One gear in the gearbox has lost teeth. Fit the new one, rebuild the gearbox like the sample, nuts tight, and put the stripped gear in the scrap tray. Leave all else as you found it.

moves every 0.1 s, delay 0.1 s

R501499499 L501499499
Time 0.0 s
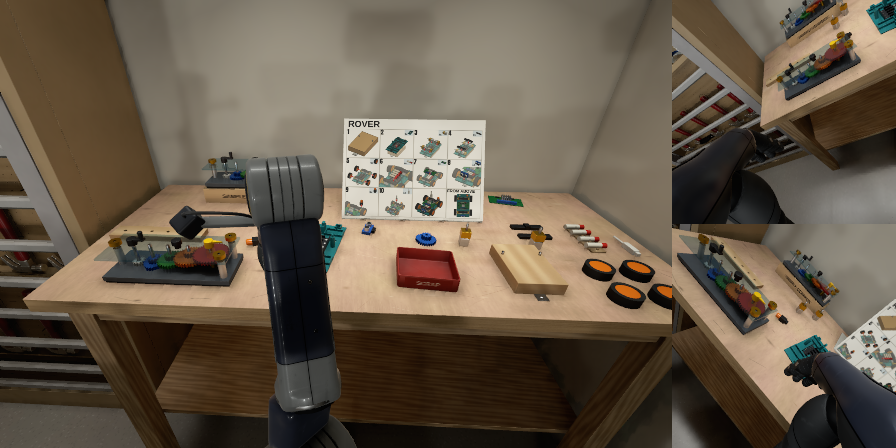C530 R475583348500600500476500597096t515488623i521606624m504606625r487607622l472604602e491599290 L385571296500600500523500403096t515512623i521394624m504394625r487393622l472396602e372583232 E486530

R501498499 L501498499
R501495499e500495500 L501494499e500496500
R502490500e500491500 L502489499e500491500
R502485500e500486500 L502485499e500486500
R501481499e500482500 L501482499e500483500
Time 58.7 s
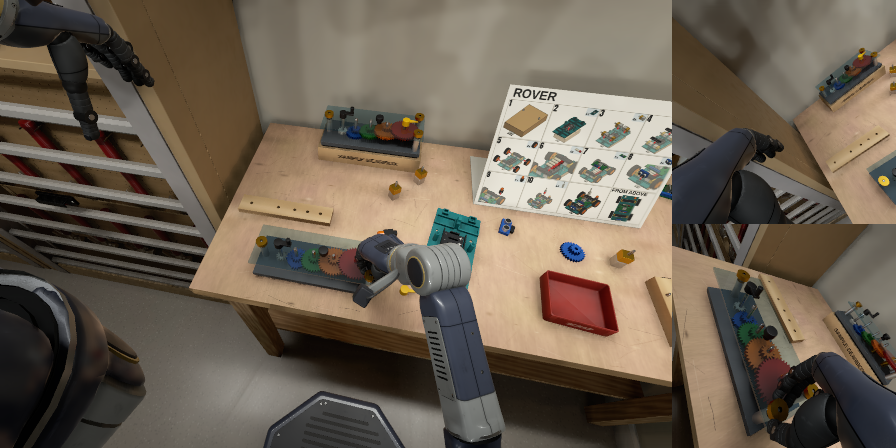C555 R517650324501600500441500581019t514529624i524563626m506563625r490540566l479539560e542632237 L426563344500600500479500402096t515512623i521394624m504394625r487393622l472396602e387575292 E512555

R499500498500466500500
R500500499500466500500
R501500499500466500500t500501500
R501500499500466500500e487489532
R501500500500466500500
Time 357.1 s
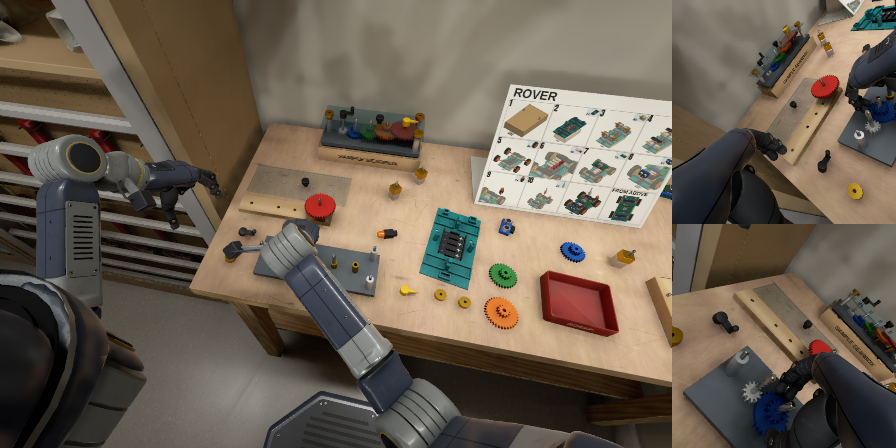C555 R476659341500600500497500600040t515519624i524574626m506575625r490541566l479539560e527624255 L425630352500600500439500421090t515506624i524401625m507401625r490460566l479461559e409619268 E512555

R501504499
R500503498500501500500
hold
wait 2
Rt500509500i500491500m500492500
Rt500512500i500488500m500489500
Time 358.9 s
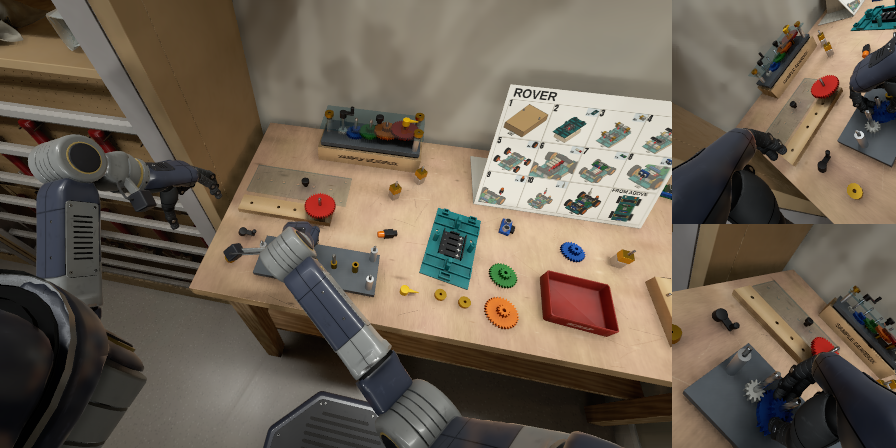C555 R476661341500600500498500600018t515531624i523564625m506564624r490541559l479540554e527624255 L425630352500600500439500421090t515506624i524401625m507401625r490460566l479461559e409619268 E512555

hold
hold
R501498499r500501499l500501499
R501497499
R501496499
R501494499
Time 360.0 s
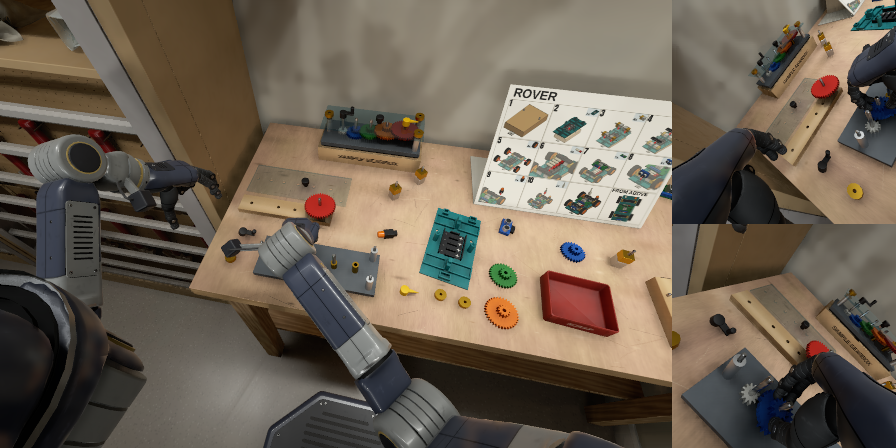C555 R476656341500600500498500600018t515531624i523564625m506564624r490542557l478541551e525624254 L425630352500600500439500421090t515506624i524401625m507401625r490460566l479461559e409619268 E512555

R501490498
R501491498
R501491499
R501491499
R501491498
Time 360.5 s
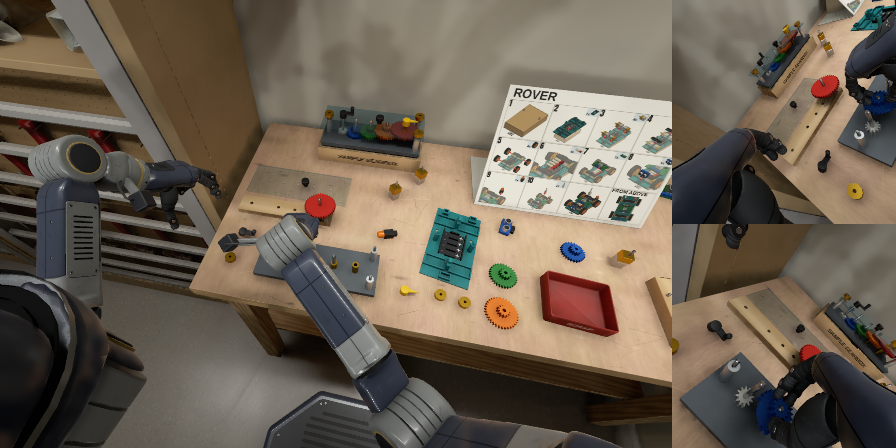C555 R476651341500600500498500600018t515531624i523564625m506564624r490542557l478541551e524623255 L425630352500600500439500421090t515506624i524401625m507401625r490460566l479461559e409619268 E512555

R500490498
R500489499
R501489499
R501490499
R501490500
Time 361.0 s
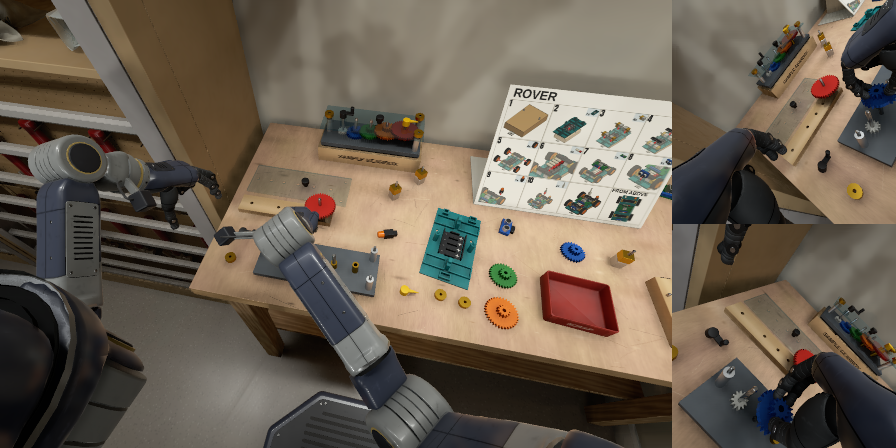C555 R476646340500600500498500600018t515531624i523564625m506564624r490542557l478541551e523622256 L425630352500600500439500421090t515506624i524401625m507401625r490460566l479461559e409619268 E512555

R501491499
R501493499
R500494499
hold
hold
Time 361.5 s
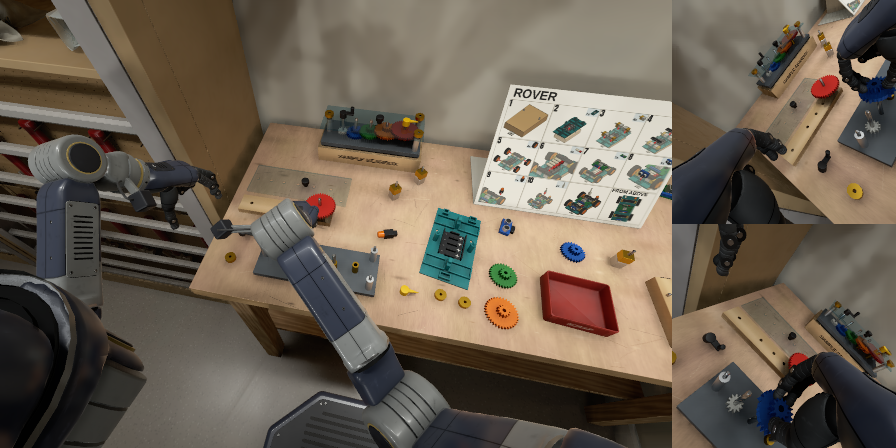C555 R476642341500600500498500600018t515531624i523564625m506564624r490542557l478541551e522621257 L425630352500600500439500421090t515506624i524401625m507401625r490460566l479461559e409619268 E512555

hold
R507497498
R515496496
R524496495
R533497494
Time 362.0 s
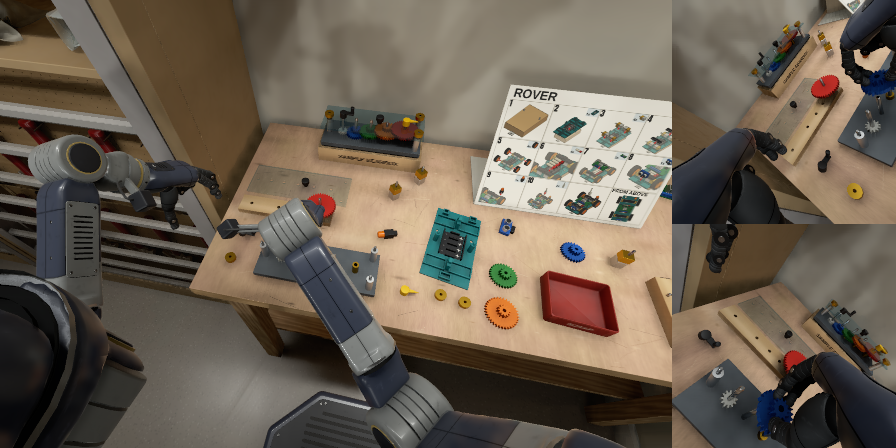C555 R482641340500600500498500600018t515531624i523564625m506564624r490542557l478541551e525623256 L425630352500600500439500421090t515506624i524401625m507401625r490460566l479461559e409619268 E512555

R541499492
R546500490
R549500491t501517494m501493498r499501499
R548500493
R547501493
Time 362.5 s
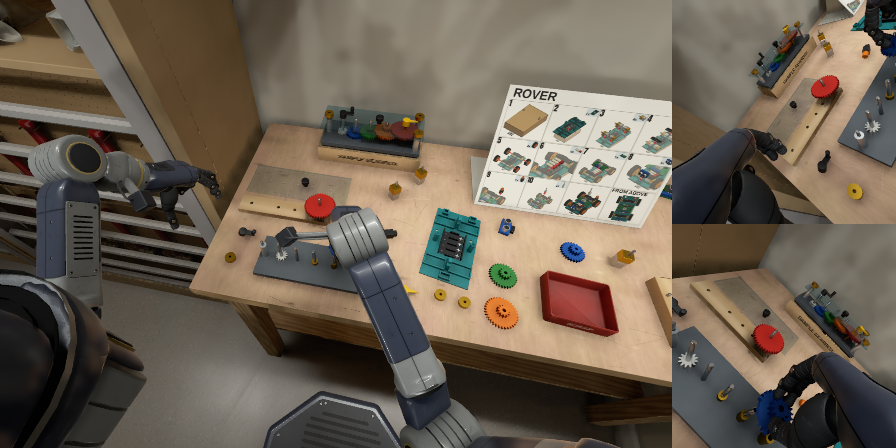C555 R507641336500600501498499600018t515532623i523564625m506565625r490543556l478541551e537629248 L425630352500600500439500421090t515506624i524401625m507401625r490460566l479461559e409619268 E512555

R547501492
R548501490
R549501489
R549502489
R549502490
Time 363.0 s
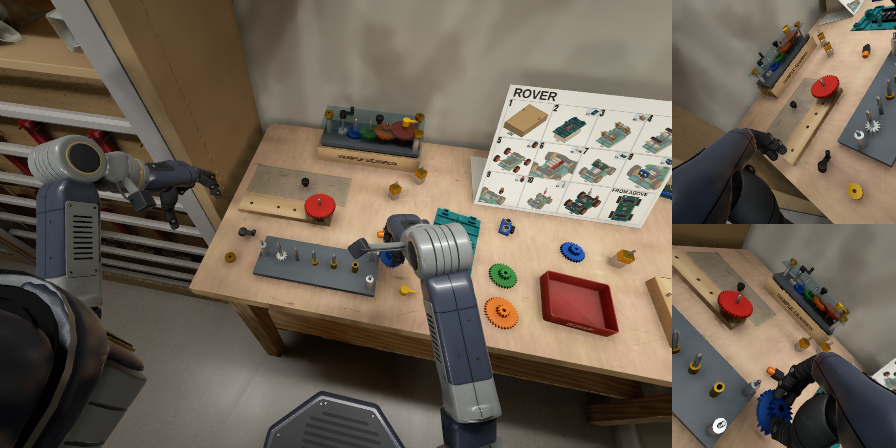C555 R533642331500600501498499600018t514532623i524564625m507565625r489543556l478541551e547632239 L425630352500600500439500421090t515506624i524401625m507401625r490460566l479461559e409619268 E512555

R549501491
R549500492
R549499492
R549500492
R549500493
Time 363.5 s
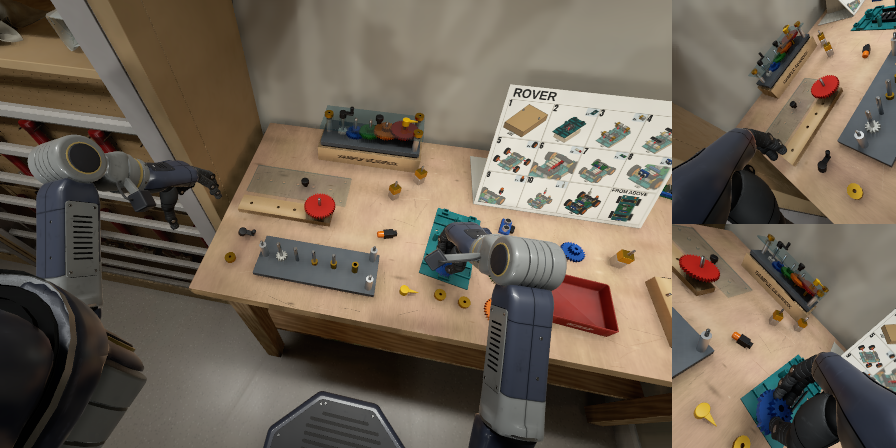C555 R560642327500600500498500600018t514532623i524564625m507565625r489543556l478541551e549632237 L425630352500600500439500421090t515506624i524401625m507401625r490460566l479461559e409619268 E512555

R548499492
R548500491e495498519
R549500491
R548500491
R548501491t503516495i498489497
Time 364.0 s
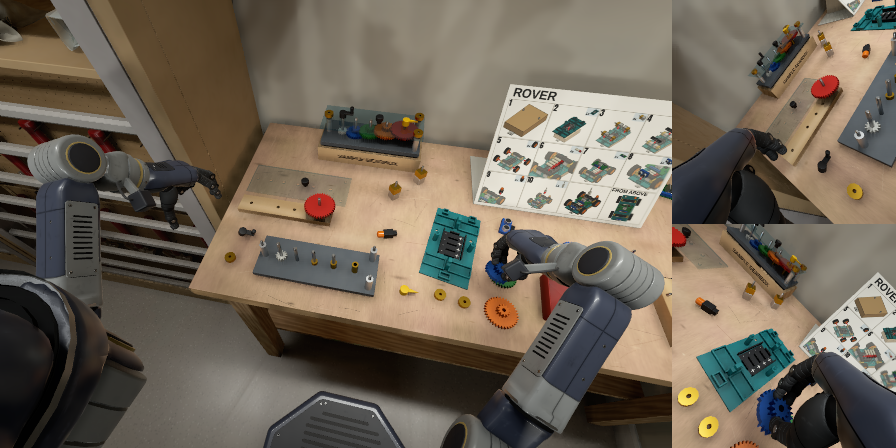C555 R588642323500600500498500600018t514532623i524564625m507565625r489543556l478541551e548631248 L425630352500600500439500421090t515506624i524401625m507401625r490460566l479461559e409619268 E512555

R547504491
R545505491
R541507492
R538510492
R537511492
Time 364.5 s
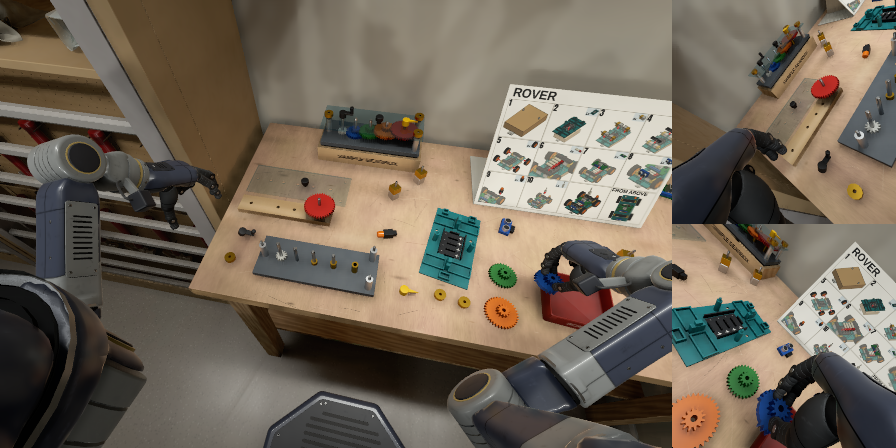C555 R611646318500600500498500600018t515532624i523564625m507564625r489543556l478541551e554627261 L425630352500600500439500421090t515506624i524401625m507401625r490460566l479461559e409619268 E512555

R537511492
R535510492
R531510493
R520513495
R509516497
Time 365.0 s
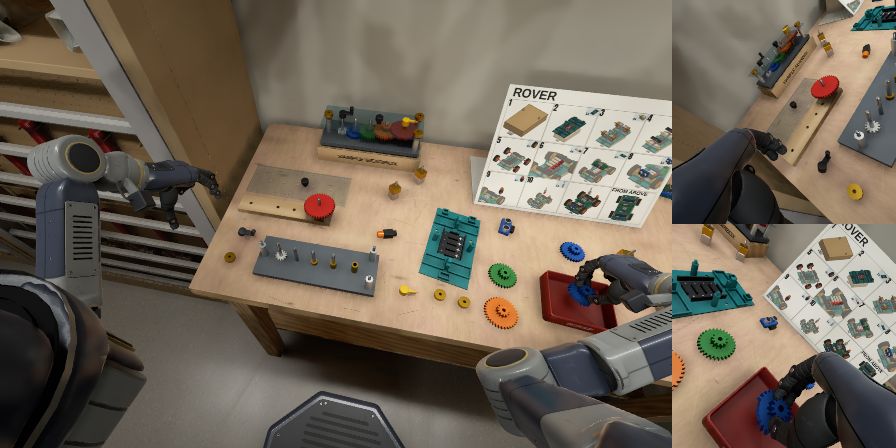C555 R628653315500600500498500600018t515532624i523564625m507564625r489543556l478541551e564624267 L425630352500600500439500421090t515506624i524401625m507401625r490460566l479461559e408619268 E512555

R503516498
R502515498
R502512498
R501509499
R500508499e498499502
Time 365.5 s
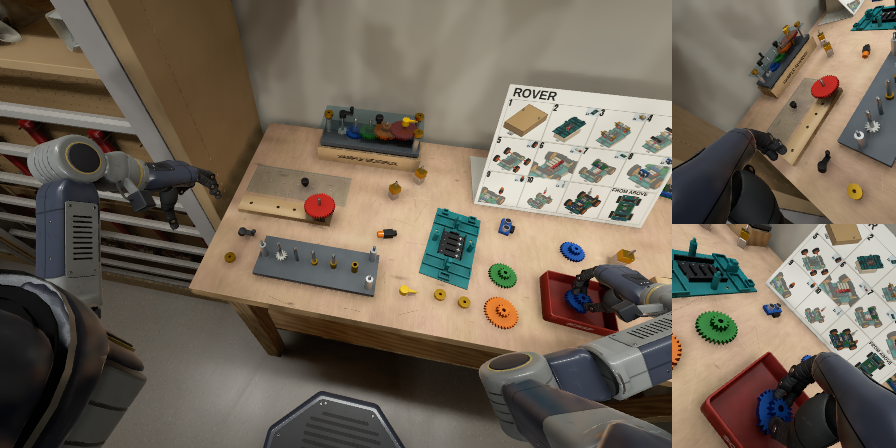C555 R630661315500600500498500600018t515532624i523564625m507564625r489543556l478541551e564624265 L425630352500600500439500421090t515506624i524401625m507401625r490460566l479461559e408619268 E512555

R500507500
R500505500
R499503499
R500501499
R500500499
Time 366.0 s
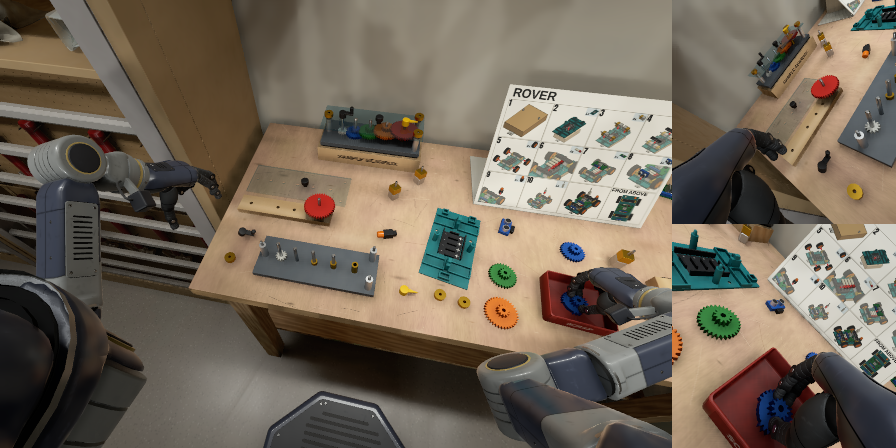C555 R630664315500600500498500600018t515532624i523564625m507564625r489543556l478541551e563624265 L425630352500600500439500421090t515506624i524401625m507401625r490460566l479461559e409619268 E512555

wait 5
R499500499
hold
hold
hold
Rt501508498i499494499m500496499
R500499500t500501500i500499500m500499500
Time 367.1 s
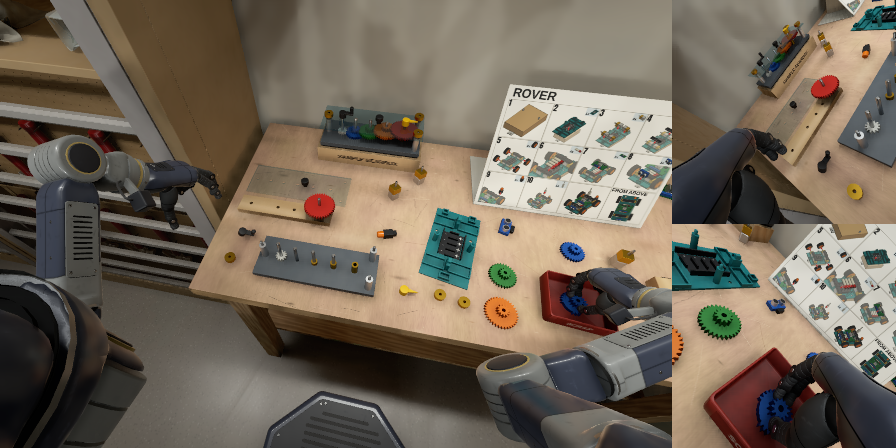C555 R630664315500600500498500600018t515531624i524564626m507564625r489543556l478541551e563625265 L425630352500600500439500421090t515506624i524401625m507401625r490460566l479461559e409619268 E512555

Rt500499500i500501500m500501500
R500499499t500498500i500503500m500503500
Rt500497500i500504500m500504500
Rt500492500i500508500m500508500r500499502l500499502
Rt500492500m500507500r500500504l501497503
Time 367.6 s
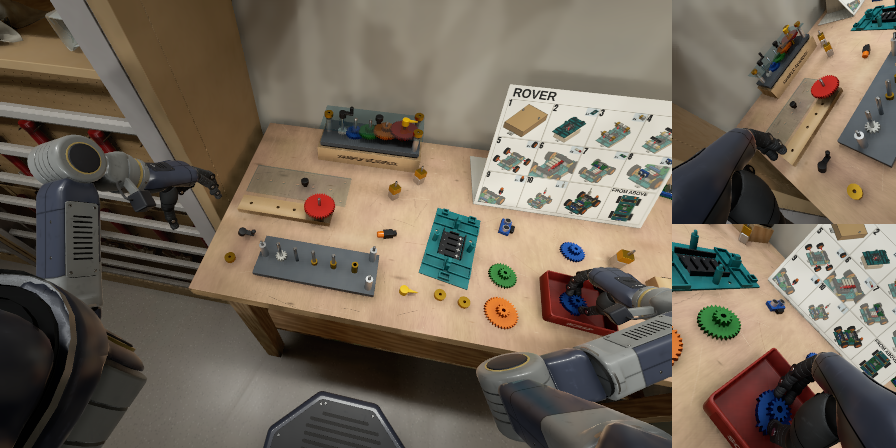C555 R630664315500600500498500600028t515526624i524570626m507569625r489543556l478541551e563625265 L425630352500600500439500421090t515506624i524401625m507401625r490460566l479461559e409619268 E512555

Rr500499503l501498505
Rm500501500r500498506l500499503
Rl500500502
Rr500499505l500500502
Rr500500502
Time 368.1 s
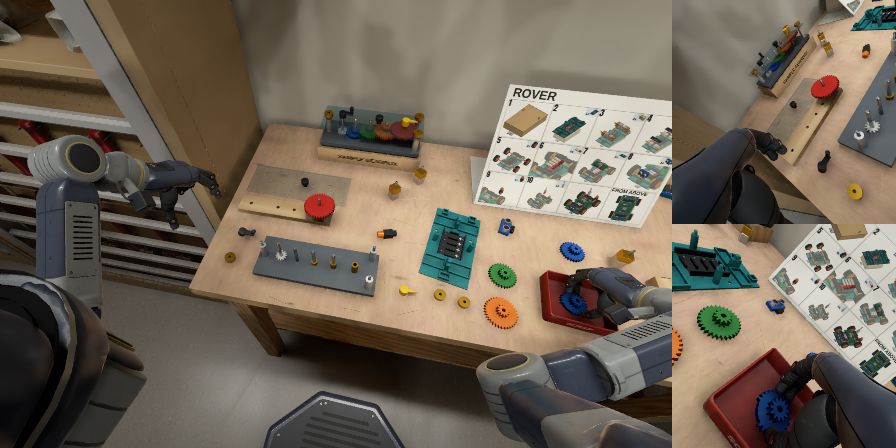C555 R630664315500600500498500600038t515521624i524574626m507574625r490540564l478539556e563625265 L425630352500600500439500421090t515506624i524401625m507401625r490460566l479461559e409619268 E512555

Rr500500502l501500502
Rt500499500l501500502
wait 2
R500497499
R501493500
R501489500
R500487499
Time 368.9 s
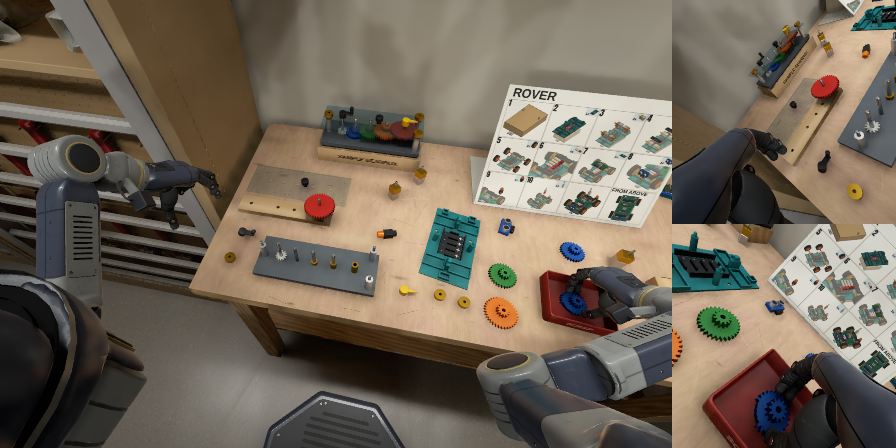C555 R630662315500600500498500600039t515520624i524574626m507574625r490540566l479539559e563624266 L425630352500600500439500421090t515506624i524401625m507401625r490460566l479461559e409619268 E512555

R500485499
R501484502
R505485510
R510487518500499500500
R512490523500498500500
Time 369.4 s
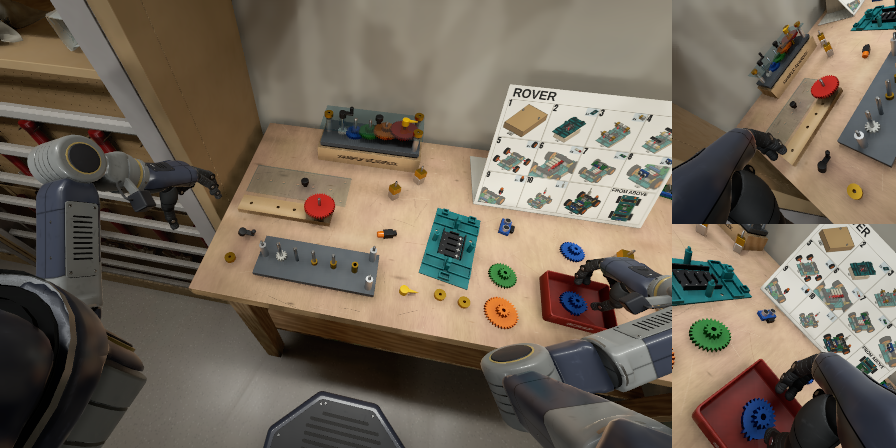C555 R631654319500600500498500600039t515520624i524574626m507574625r490540566l479539559e567621271 L425630352500600500439500421090t515506624i524401625m507401625r490460566l479461559e409619268 E512555

R512493526500497500500
R512497528500497500500
R512499530500497500500
R512501531500497500500
R511502530501497499500
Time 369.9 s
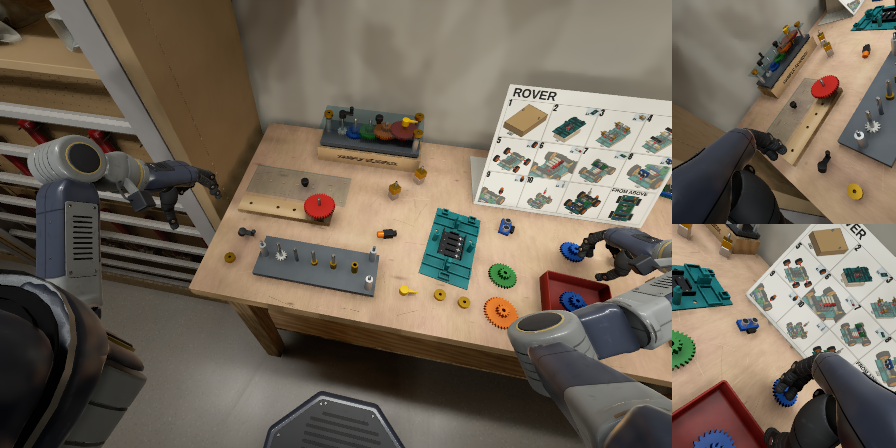C555 R638652334500600499492501600039t515520624i524574626m507574625r490540566l479539559e577611279 L425630352500600500439500421090t515506624i524401625m507401625r490460566l479461559e408619268 E512555

R509505526501498499500
R507508521501498500500
R506511513
R504512508
R502509505
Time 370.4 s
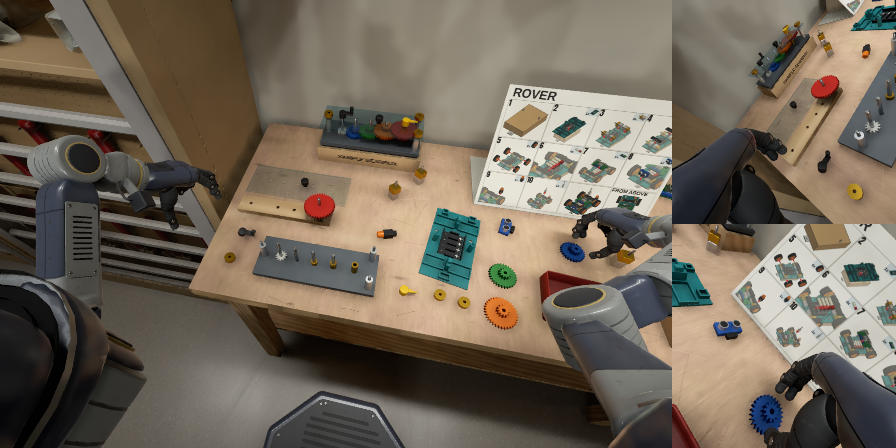C555 R643657346499600500488500599039t515520624i524574626m507574625r490540566l479539559e584605282 L425630352500600500439500421090t515506624i524401625m507401625r490460566l479461559e408619267 E512555

R502506503
R501503501
hold
hold
R500501499
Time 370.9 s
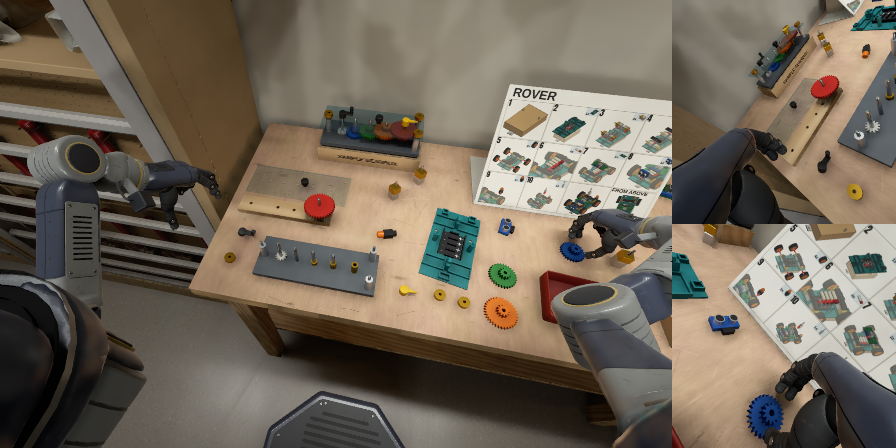C555 R643659348500600500489500599039t515520624i524574626m507574625r490540566l479539559e585604282 L425630352500600500439500421090t515506624i524401625m507401625r490460566l479461559e408619267 E512555

R500503499
R501503500
R500504500
R500505499
R500507498
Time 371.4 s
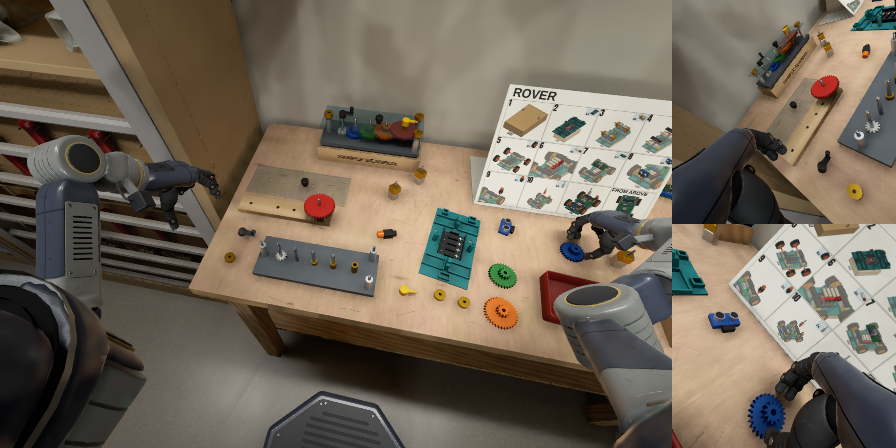C555 R644662348500600500489500599039t515520624i524574626m507574625r490540566l479539559e586604282 L425630352500600500439500421090t515506624i524401625m507401625r490460566l479461559e408619267 E512555

R500506498
R500506499
R500504500
R500502500
hold
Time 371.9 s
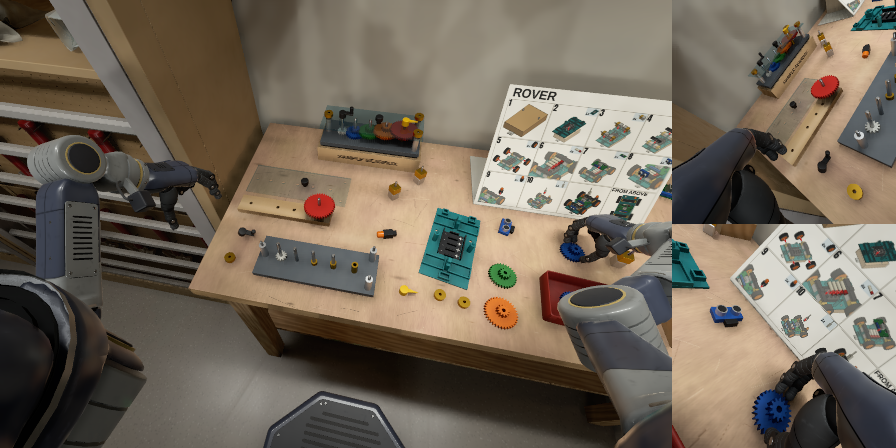C555 R644665348500600500489500599039t515520624i524574626m507574625r490540566l479539559e587603281 L425630352500600500439500421090t515506624i524401625m507401625r490460566l479461559e408619268 E512555

hold
hold
R500500499t500508500i500493499m500492500
Rt500511500m500489500
R500500499i500494500m500495500
Rt500503500i500496500m500496500
